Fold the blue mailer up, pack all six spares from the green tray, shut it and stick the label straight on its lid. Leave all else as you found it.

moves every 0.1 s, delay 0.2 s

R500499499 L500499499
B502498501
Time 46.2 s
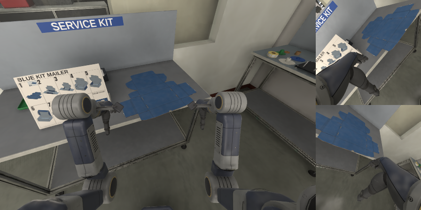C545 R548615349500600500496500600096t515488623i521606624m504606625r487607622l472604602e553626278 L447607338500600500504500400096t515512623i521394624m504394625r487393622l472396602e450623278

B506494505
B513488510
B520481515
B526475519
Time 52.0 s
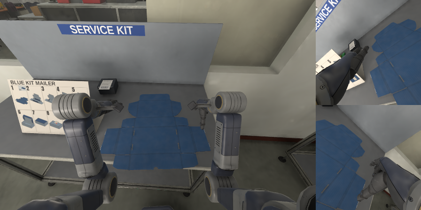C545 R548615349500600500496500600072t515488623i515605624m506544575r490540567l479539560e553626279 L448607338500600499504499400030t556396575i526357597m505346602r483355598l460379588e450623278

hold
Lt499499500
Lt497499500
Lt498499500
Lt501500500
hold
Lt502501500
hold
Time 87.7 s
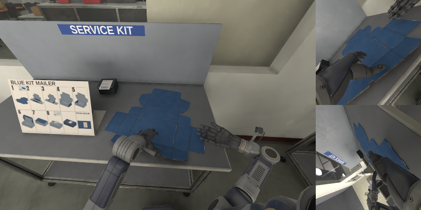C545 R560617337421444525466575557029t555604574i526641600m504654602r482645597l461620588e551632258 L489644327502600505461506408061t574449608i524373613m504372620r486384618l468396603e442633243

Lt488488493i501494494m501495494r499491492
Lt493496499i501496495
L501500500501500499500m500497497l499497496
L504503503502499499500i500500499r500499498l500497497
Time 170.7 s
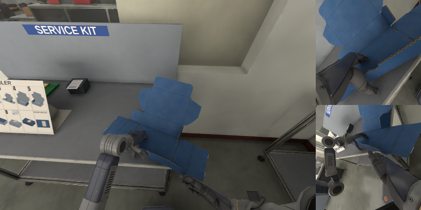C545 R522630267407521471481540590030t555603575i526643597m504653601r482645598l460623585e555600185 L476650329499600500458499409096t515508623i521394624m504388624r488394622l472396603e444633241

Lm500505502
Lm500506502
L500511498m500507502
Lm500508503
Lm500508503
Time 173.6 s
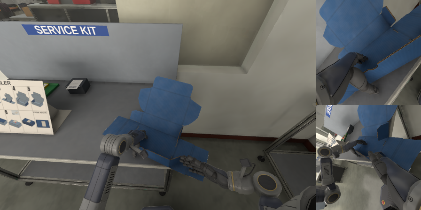C545 R526629286409521464475540588029t555603575i526643597m503652604r482645598l460623585e562620205 L476650330499600501457501410096t515508624i521394624m503392625r488394622l472396603e444633241

R483500519500489500500
R479501515501489500500m503502497
R475500508501489500500m505502497 Lt501500500m502516502
R477500502500491500500m503501498
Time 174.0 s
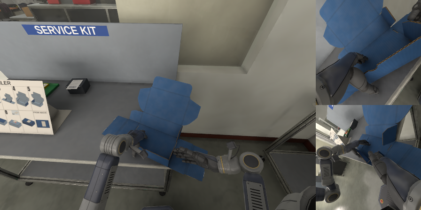C545 R521629295414521453463540584030t555603575i526643597m502654602r482645598l460623585e560629222 L476650330499600501458501409096t515508623i521394624m503395625r488394622l472396603e443633241

R482500497500494500500
R488501495501496500500 Lm502515502
R493501495m502503496 Lm502514502
Rm501503495
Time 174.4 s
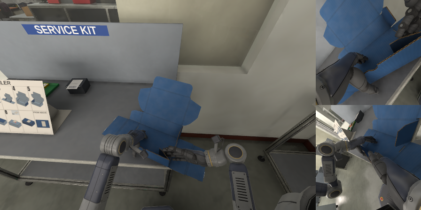C545 R513630295420521443454540579029t555603575i526643597m505652604r482645598l460623585e558631230 L476650330499600501458501409096t516508623i521394624m503395625r488394622l472396603e444633241

Rm500503495
Rm500503495 Lm502513503
Rm499503495 Lt499500500
Rm499503494
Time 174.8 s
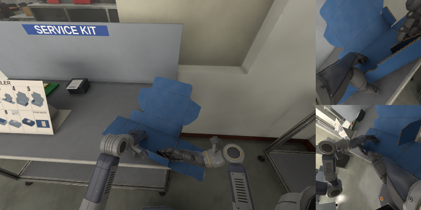C545 R512630294421521443453540579030t555603575i526643597m506653603r482645598l460623585e558631229 L476650330499600501458501409096t516508623i521394624m504395625r488394622l472396603e444633241

Rm499504493 Lm502513502
Rm499505491 Lm502512502
Rm499503496
R499500500m500501498
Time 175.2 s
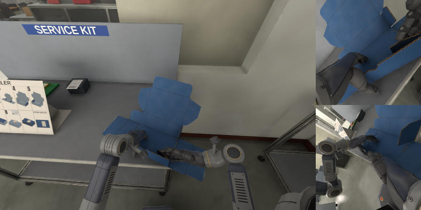C545 R512630294421521443453539579030t555603575i526643597m505654601r482645598l460623585e558631229 L476650330499600501458501409096t516508623i521394624m504395626r488394622l472396603e444633241

Ri501500500
Rm500501499 Lm501511502
hold
hold
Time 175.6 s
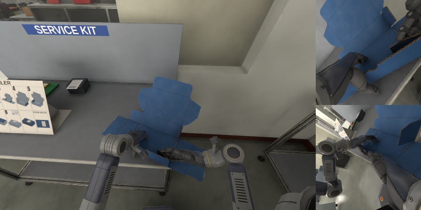C545 R512630294421521443453540579030t555603575i527643597m505654602r482645598l460623585e558631229 L476650330499600501458501409096t515508623i521394624m504395626r488394622l472396603e444633241

hold
Lm502510502
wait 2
Ri500500501
hold
Lm502510502
hold
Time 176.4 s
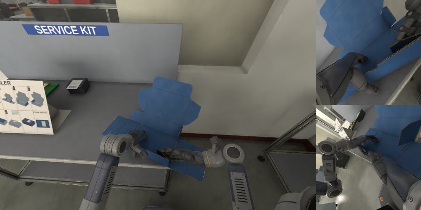C545 R512630294421521443453540579032t555603575i527644596m504656599r482645598l460623585e558631229 L476650330499600501458501409096t515508623i521394624m504394625r488394622l472396603e444633241

Ri499500500 Lm502509502
hold
hold
Lm502509503
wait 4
Ri500499499 Lt501500500
Ri500499499
Ri500500498
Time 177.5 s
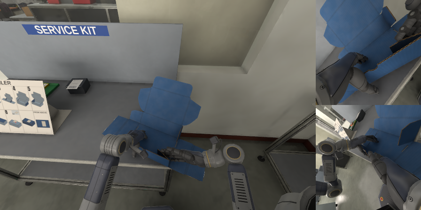C545 R512630294421521443453539579032t555603575i527644597m504656599r482645598l460623585e559631229 L476650330499600501458501409096t515508623i521394624m504394625r488394622l472396603e444633241

Ri500501497 Lm502509502
Ri500502496 Lt499500500
R500500500i500503495
R504499501i500504493 Lm501508502
R511498504i500504492
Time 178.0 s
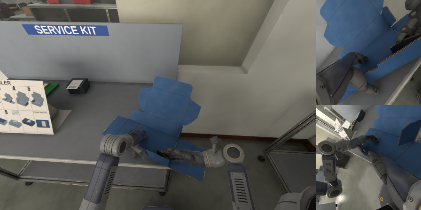C545 R512630294421521443453539579031t555603575i527642599m504656599r482645598l460623585e559631229 L476650330499600501458501409096t516508623i521394624m504394625r488394622l472396603e444633241

R517497505500501500500
R522496505501502501500i500501497
R525496504503501502500i500498503
R527495502505501502500i500495507e493503512
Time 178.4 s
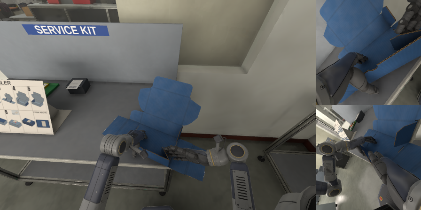C545 R516629296420522443454539580033t555603575i527646592m504656599r482645598l460623585e556632232 L476650330499600501458501409096t516508623i521394624m504394625r488394622l472396603e444633241

R523494500505500502500i500498504e503501507
R517492500504499503500i500499502e510500504
R514491501504499503500e513499503 Lm502508502
R513491503505499502500e517499502
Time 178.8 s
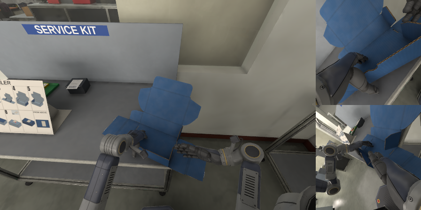C545 R527627297419523446455533583031t555603575i527643597m504656599r482645598l460623585e554633236 L476650330499600501458501409096t516508623i521394624m504394625r488394622l472396603e444633241

R513487507506499503500e530496501
R511483512507499504500e543492500
R508483518507499504500e550487503
R504485523506499504500e548484508
